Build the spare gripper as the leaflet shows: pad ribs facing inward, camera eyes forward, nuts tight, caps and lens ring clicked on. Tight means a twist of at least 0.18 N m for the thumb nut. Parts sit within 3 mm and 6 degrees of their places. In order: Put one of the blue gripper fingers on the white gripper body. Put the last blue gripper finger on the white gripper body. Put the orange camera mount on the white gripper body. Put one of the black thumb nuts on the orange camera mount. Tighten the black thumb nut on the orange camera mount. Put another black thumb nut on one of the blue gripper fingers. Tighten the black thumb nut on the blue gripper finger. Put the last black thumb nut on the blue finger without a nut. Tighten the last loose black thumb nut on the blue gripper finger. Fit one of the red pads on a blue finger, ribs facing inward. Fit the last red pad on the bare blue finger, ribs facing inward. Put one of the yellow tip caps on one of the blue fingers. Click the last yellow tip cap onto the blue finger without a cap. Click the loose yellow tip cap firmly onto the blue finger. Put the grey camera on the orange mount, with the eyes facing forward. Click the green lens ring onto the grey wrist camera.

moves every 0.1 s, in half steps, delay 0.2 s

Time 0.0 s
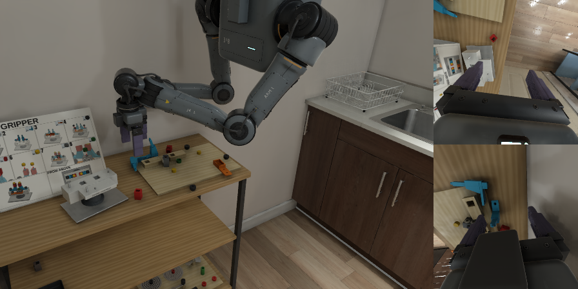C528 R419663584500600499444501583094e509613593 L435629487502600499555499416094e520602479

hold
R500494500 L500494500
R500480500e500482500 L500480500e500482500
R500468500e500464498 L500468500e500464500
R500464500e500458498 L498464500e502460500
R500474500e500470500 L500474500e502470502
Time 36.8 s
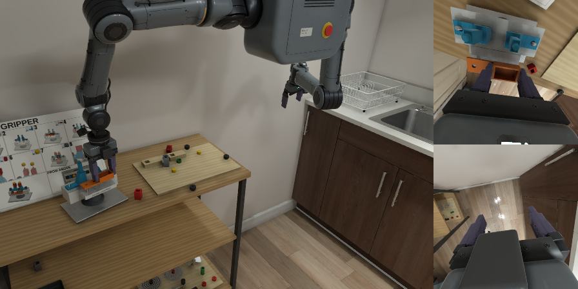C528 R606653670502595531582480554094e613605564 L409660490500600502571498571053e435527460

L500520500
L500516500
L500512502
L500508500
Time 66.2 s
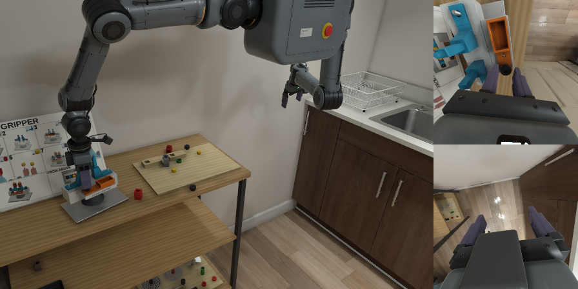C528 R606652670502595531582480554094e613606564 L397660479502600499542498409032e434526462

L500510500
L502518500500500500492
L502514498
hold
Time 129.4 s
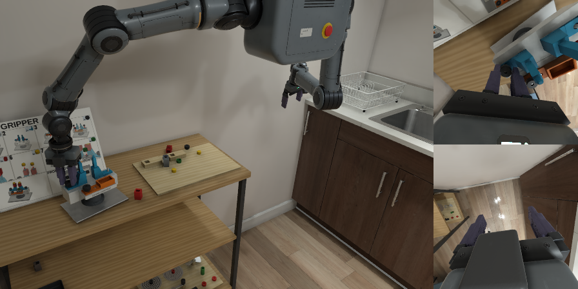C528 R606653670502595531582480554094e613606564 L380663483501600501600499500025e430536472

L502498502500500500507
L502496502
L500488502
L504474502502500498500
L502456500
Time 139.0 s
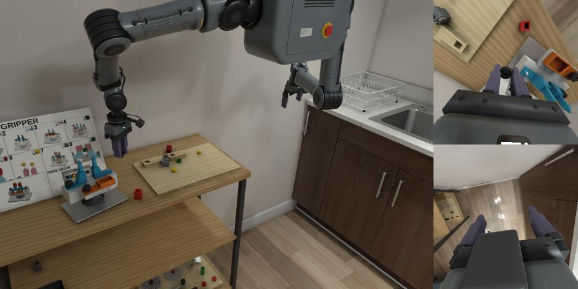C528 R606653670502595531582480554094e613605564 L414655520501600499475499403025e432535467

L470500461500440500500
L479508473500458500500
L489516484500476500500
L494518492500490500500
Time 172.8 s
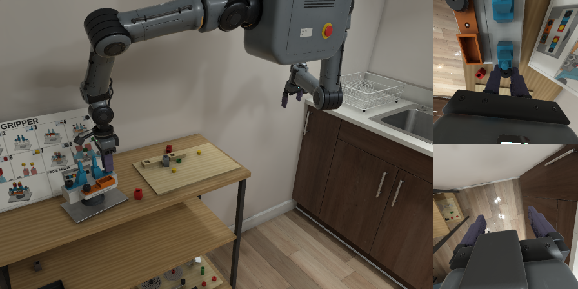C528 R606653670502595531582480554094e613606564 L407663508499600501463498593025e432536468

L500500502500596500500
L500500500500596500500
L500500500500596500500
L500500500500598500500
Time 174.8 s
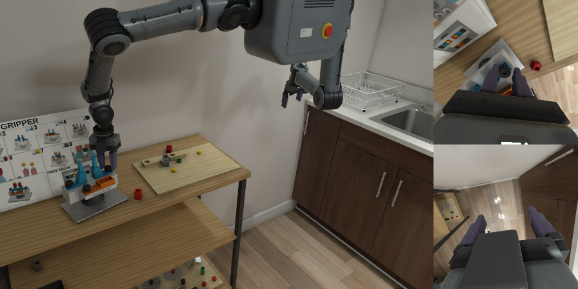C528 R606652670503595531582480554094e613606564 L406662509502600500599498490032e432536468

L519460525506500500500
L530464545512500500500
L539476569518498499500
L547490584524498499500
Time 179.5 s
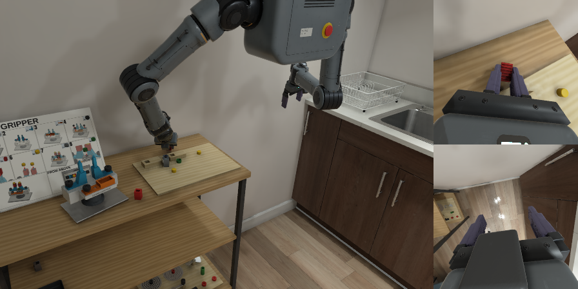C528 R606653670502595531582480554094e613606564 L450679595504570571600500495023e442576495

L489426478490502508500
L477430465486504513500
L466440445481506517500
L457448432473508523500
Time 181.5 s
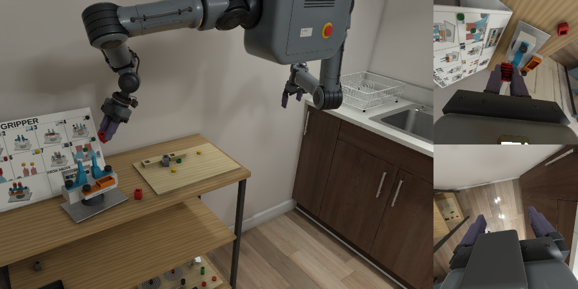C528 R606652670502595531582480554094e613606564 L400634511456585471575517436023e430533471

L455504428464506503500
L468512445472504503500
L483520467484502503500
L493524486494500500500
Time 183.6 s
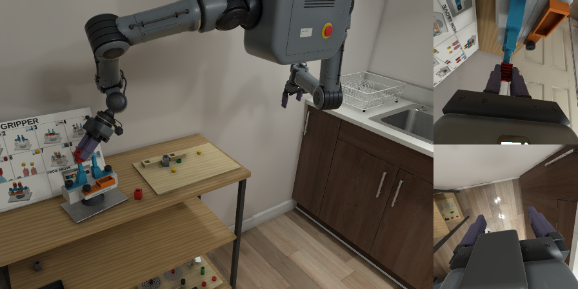C528 R606653670503595531582480554094e613606564 L389643493452571448572497430024e429541477

L502510500
L502506500
hold
L502502500500498500500
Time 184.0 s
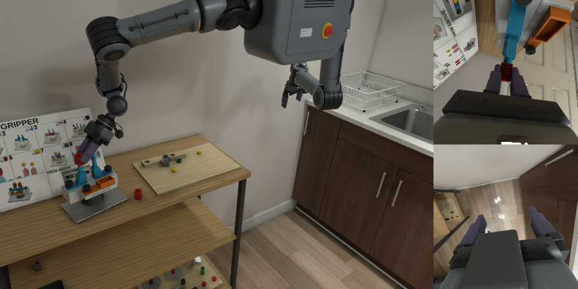C528 R606653670502595531582480554094e613606564 L389645493452571448572498430024e429542478

hold
L500502500500500500500
hold
hold
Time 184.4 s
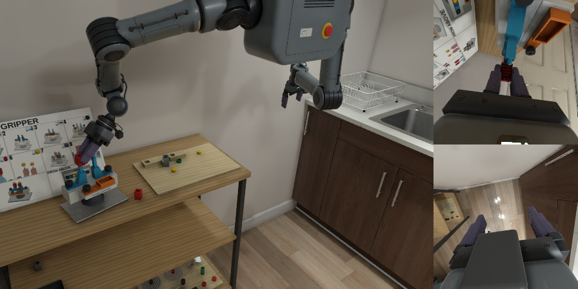C528 R606653670502595531582480554094e613606564 L389645493452570448572498431024e429543478

L502504500
L502510500
L502518500500500498500
L502524500
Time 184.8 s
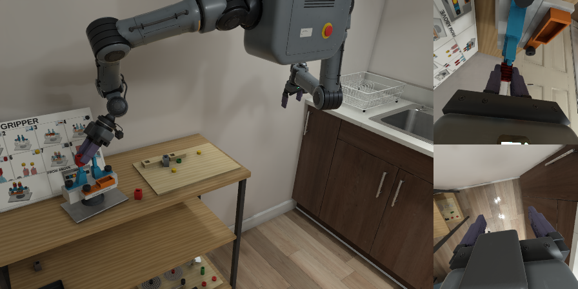C528 R606653670502595531582480554094e613606564 L389646493452570448572498431024e429543478

L502524500502500498500
L502522500
L502516500
L500508500
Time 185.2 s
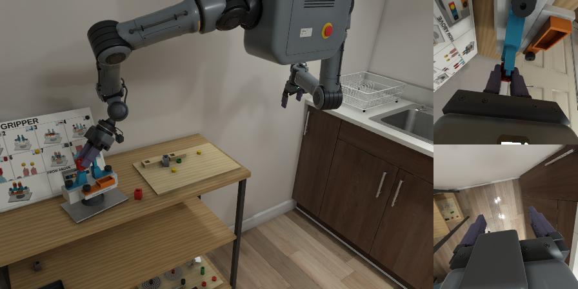C528 R606653670502595531582480554094e613606564 L389651493452571448572498431024e429545479

L500504500
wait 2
L502500500500500498514
hold
L502496502
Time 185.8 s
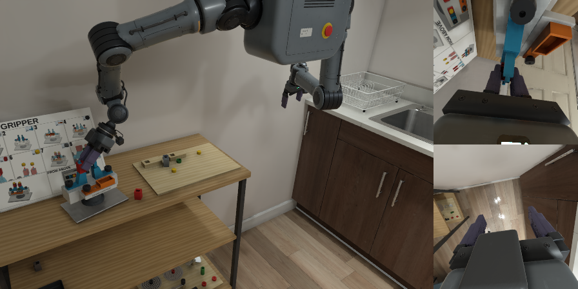C528 R606653670502595531582480554094e613606564 L389652493453571448572498431024e429546480

L504492506
L506480510
L510468512
L513452514
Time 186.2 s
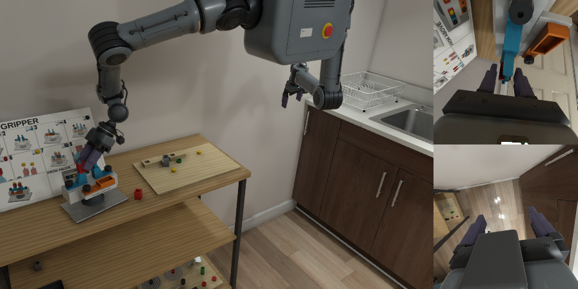C528 R606653670502595531582480554094e613606564 L390651494453572448572497430038e429545479

L513440514502498500506
L516442507510492498500
L524458503522486493500
L540488504536474489500
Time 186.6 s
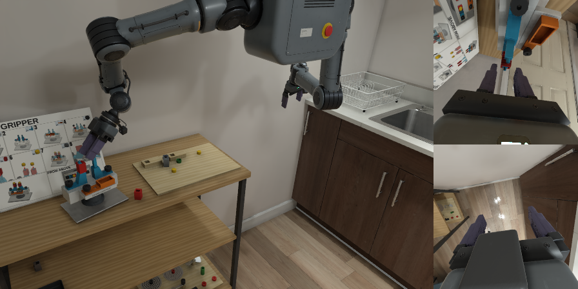C528 R606652670502595531582480554094e613606564 L393640497454573450573498431038e429539476

L558516510547464484500
L571540515551460480500
L575556517551460478500
L575570519545462478500
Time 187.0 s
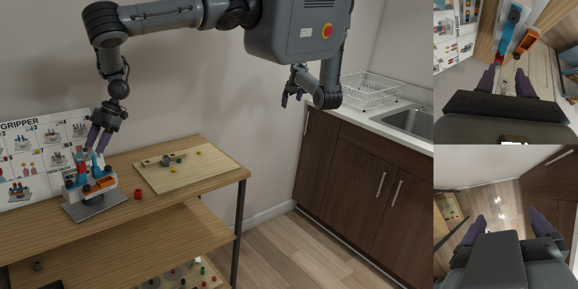C528 R606653670502595531582480554094e613606564 L404639498471589465586509450044e433528465

L569580517537466479500
L563586514529474481500
L558588510521480485500
L552588508516486489500
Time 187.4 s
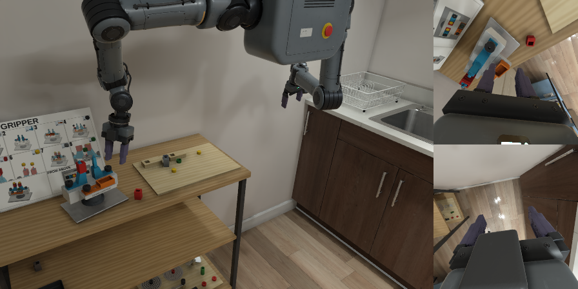C528 R606652670502595531582480554094e613606564 L419655501492599489597505478044e434528463

L546582506510490494500
L536562503506494496500
L526542503504496498500
L514524499502498498500
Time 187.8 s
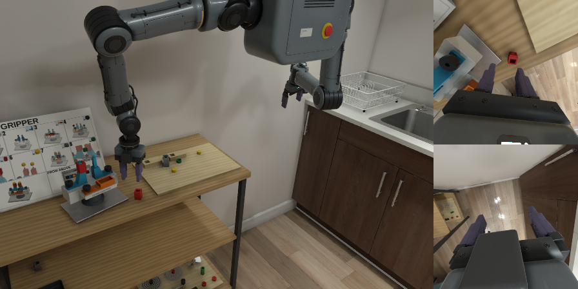C528 R606652670503595531582480554094e613606564 L430673503501600499599499488044e433539467

L504510500
hold
hold
L500506502
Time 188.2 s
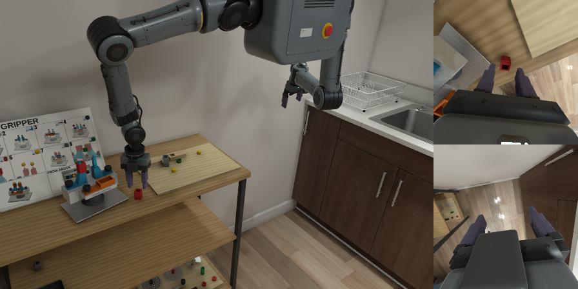C528 R606653670503595531582480554094e613606564 L433678503502600500599498489044e433541468

L498514502
L498526504e497518516
L498534504
L498532504
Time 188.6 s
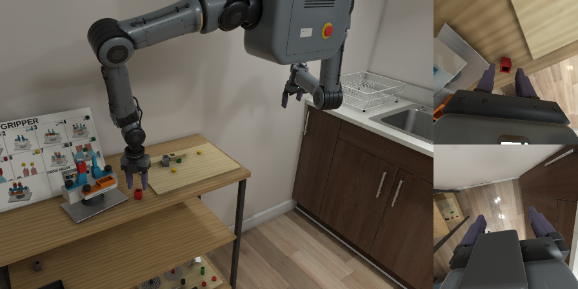C528 R606653670502595531582480554094e613606564 L433681503502600500599498489044e433544470

L500528500
L500518500
L500510500
hold
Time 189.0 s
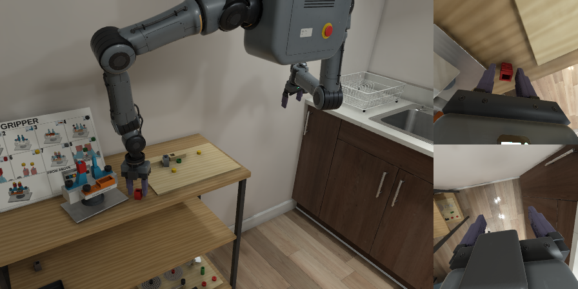C528 R606652670503595531582480554094e613606564 L433687504502600500599498489044e433549473

hold
L500500500502498500460
L500500500502498500460
L500500498500500500460
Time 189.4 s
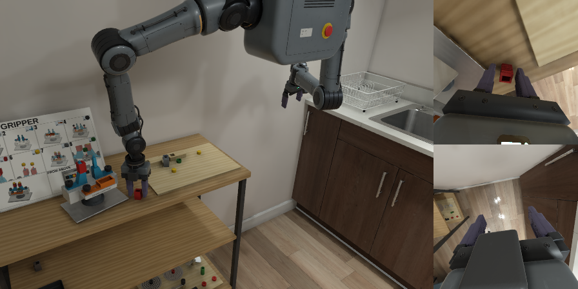C528 R606653670503595531582480554094e613606564 L432688504502600501599498489044e433549473

hold
hold
L500500500500500500466
hold
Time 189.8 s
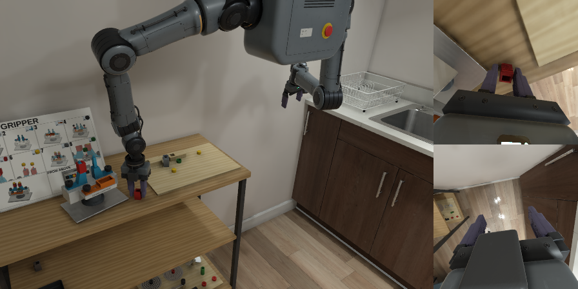C528 R606653670502595531582480554094e613606564 L432688504502600501599498489024e433549473

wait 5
L500492502
L500484502
L498466500
L498446500
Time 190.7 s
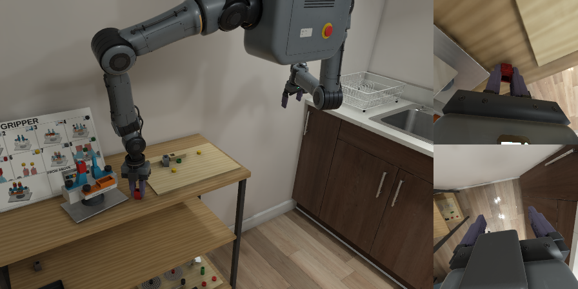C528 R606652670503595531582480554094e613606564 L432687504502600501599498490024e433548472

L496428498500496500500
L494420498500488500500
L486418497500472500500
L476418497500454500500
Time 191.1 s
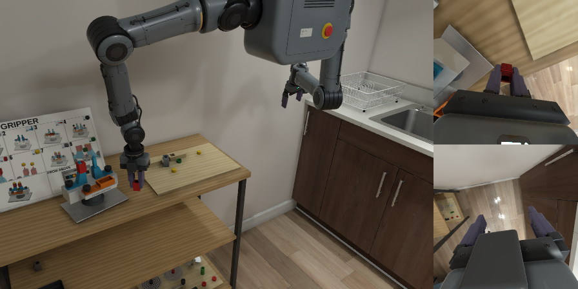C528 R606653670502595531582480554094e613606564 L432673504501600501600499492024e433536466

L468422495500436498500
L464426495500422498500
L460432496500416500500
L458438496500414500500
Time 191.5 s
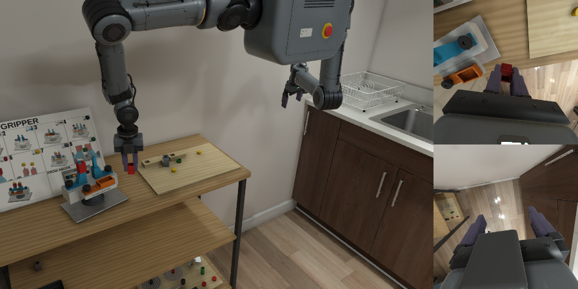C528 R606653670502595531582480554094e613606564 L426655503501600502595498532024e436523460

L454448498500414500500
L454456498498414500500
L456460500498414500500
L458466500500414500500e506500492
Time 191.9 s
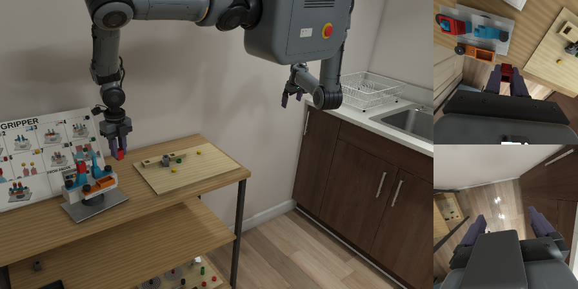C528 R606653670502595531582480554094e613606564 L417642501500600502555499584024e438516457

L458474498500412500500
L458480498500412500500
L460488496500416500500
L460496496500420500500
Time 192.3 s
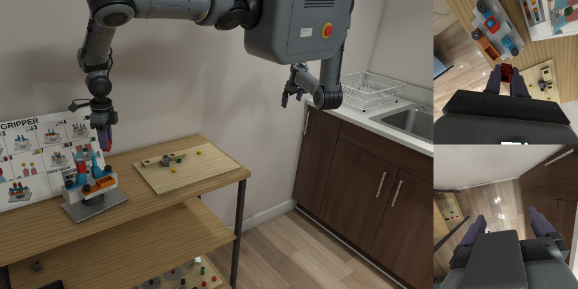C528 R606653670502595531582480554094e613606564 L408635501499600501490499599024e439516456

L466506497500432500500
L474514499500448500500
L484520501500468500500
L492522500500486502500
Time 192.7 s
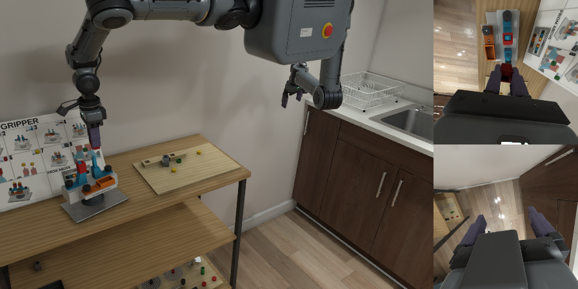C528 R606653670502595531582480554094e613606564 L400635500499600501438499579024e437519458

L496520498500494502500
L498514498
L500508500
L500504500
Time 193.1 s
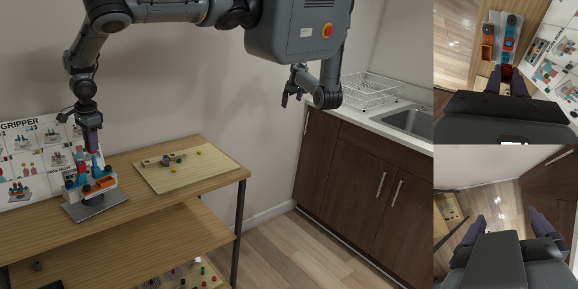C528 R606653670503595531582480554094e613606564 L399640500498600500429498571024e436521459

L500502500
hold
hold
L500502498500500500508
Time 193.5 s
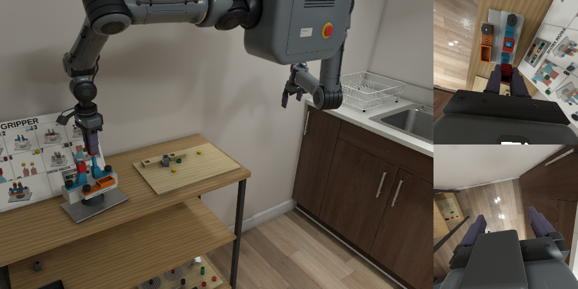C528 R606653670502595531582480554094e613606564 L399640500498600501430498571024e436522460

L500504496498500500500
L502508496
L502512498498498500500
L500514498
L498514500
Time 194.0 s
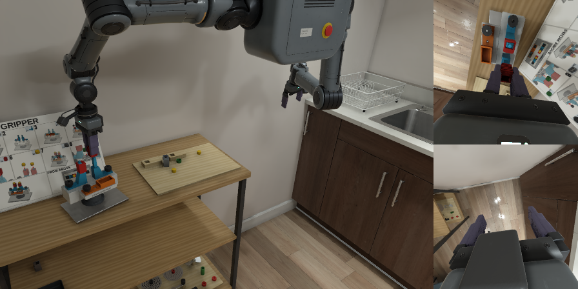C528 R606653670502595531582480554094e613606564 L399642500498600499429499571024e435522460

L500514500
L500514500
L500510498
L502506500
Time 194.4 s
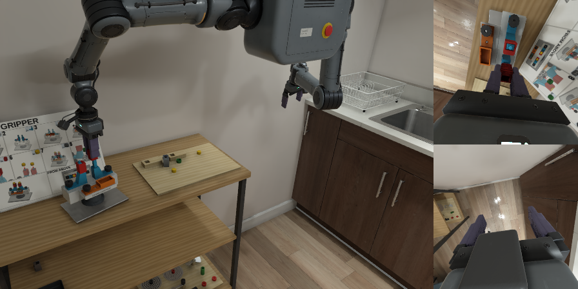C528 R606653670503595531582480554094e613606564 L399646500498600499429499570024e434524461

hold
hold
L500502498
hold
hold
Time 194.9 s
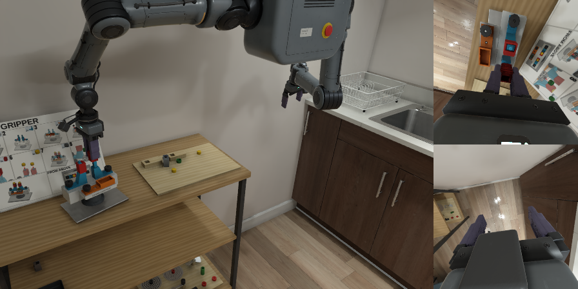C528 R606653670502595531582480554094e613606564 L399646500498600499429499570024e434524462

L500508500
L500516500
L500524500502500500500
L500526498
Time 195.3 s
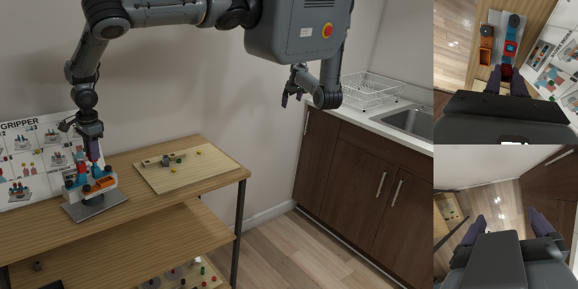C528 R606653670502595531582480554094e613606564 L399647500498600499429499570024e434526463

L500520498
L500512500500498500500
hold
hold
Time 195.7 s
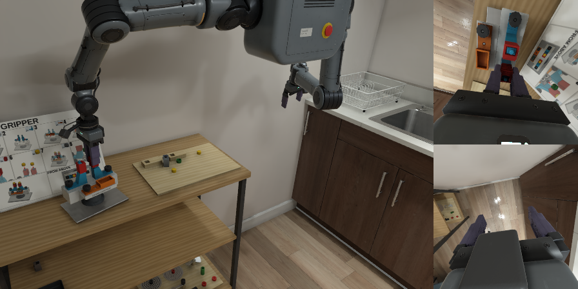C528 R606652670502595531582480554094e613606564 L399652500498600500429499570024e433528464

hold
L500500500500500500516
L500498500
L500494500
L500488500
L498474500
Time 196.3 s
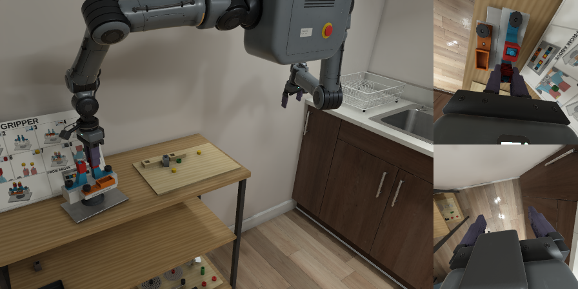C528 R606652670502595531582480554094e613606564 L399652500498600500428499570025e433528464

L500462502
L510458508
L523464515
L539486530500498500500
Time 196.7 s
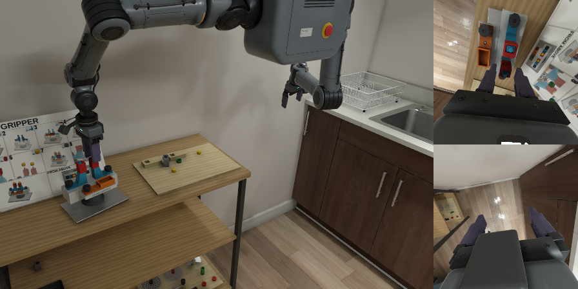C528 R606653670502595531582480554094e613606564 L399646500498600500428499570040e435523461

L556512542
L570532549500496500500
L574542553
L576548555500496500500
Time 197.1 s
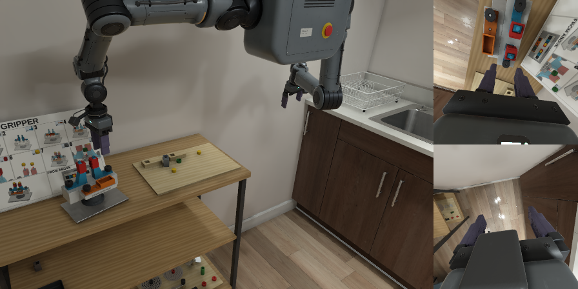C528 R606653670502595531582480554094e613606564 L409645507498600500428499569040e434524462

L576550559
L574548557500496500500
L574546557500496498500
L574546555500496500500e488552549
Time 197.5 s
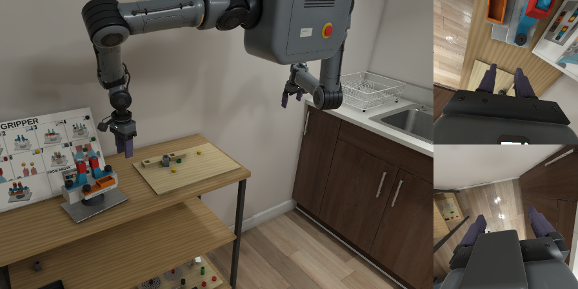C528 R606652670503595531582480554094e613606564 L428657522498600500425499566040e431535469

L574548555500496500500
L574546557
L576546553500496500500
L574546553
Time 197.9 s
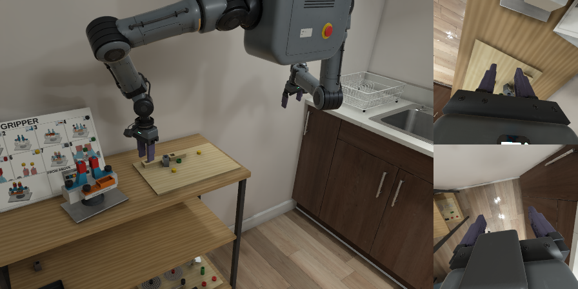C528 R606652670503595531582480554094e613606564 L443666533498600500423499564040e429548481

L570544549500498500500
L556536542502498500500
L537528529500498500500
L521516515500498500500
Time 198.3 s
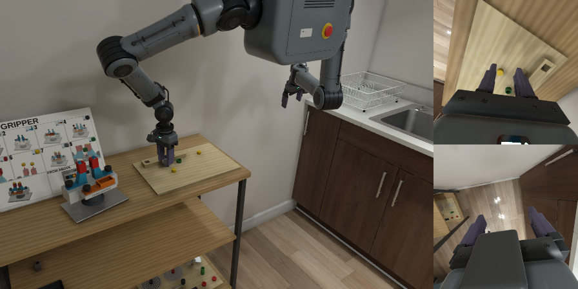C528 R606652670503595531582480554094e613606564 L459676544498600500422499563040e432561492

L508506508
hold
hold
hold
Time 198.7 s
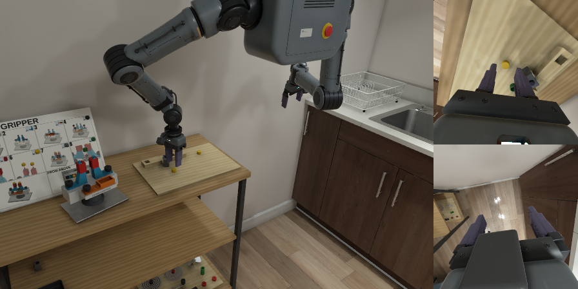C528 R606653670503595531582480554094e613606564 L463679547498600500421499562040e433563494

L500512500500508500500
L502524498500516500500
L502534498500522500500
L500538498500522500500
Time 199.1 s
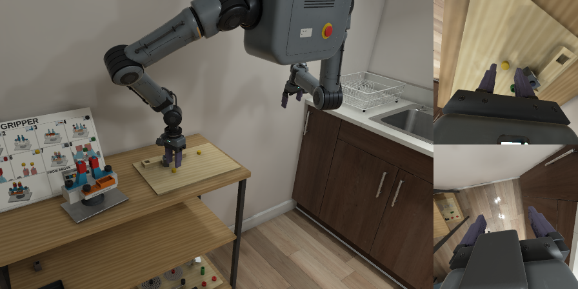C528 R606653670502595531582480554094e613606564 L463682547498600500425499566040e434565495

L500530498500512500500e505510514
L500518500500504500500
hold
hold
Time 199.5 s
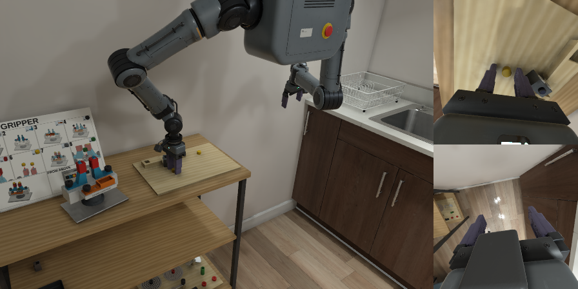C528 R606652670503595531582480554094e613606564 L463688547498600500433499574040e435567498

L500500500500500500460
hold
hold
hold
hold
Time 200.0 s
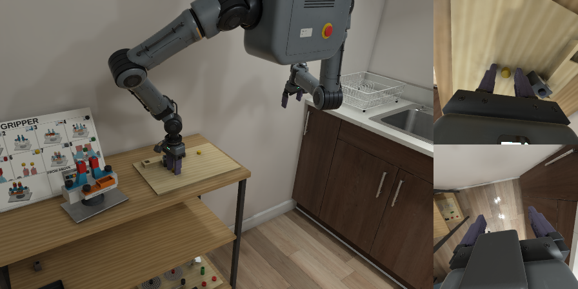C528 R606653670502595531582480554094e613606564 L463688547498600500433499574023e435567498

hold
hold
hold
L500492500
L500484498
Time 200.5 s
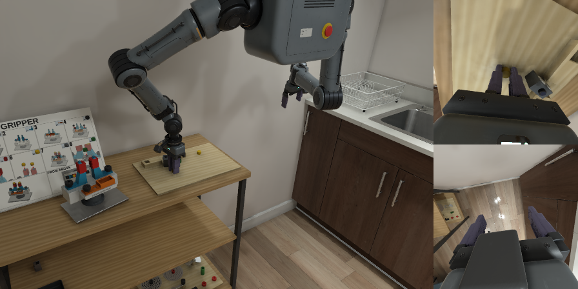C528 R606653670502595531582480554094e613606564 L463688547498600500433499574019e435567498

L498468498
L496450498
L494436496
L492428492
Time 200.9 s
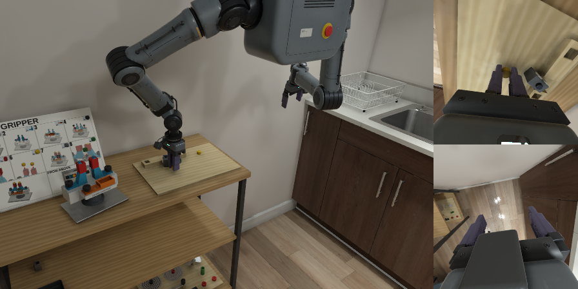C528 R606653670502595531582480554094e613606564 L462679546498600500433498574019e433563495

L477430483
L461438474
L442448460500498498500
L430454451
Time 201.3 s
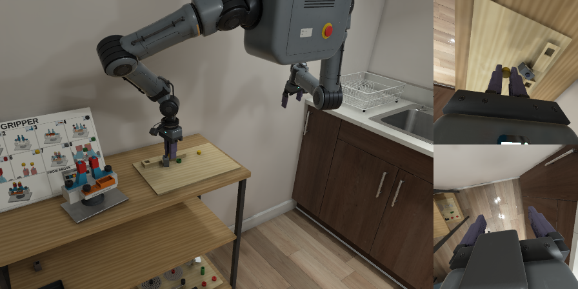C528 R606653670502595531582480554094e613606564 L457666543498600500433498574019e430553488

L422458445500498500500
L420462443500496500500
L422462441
L420462439
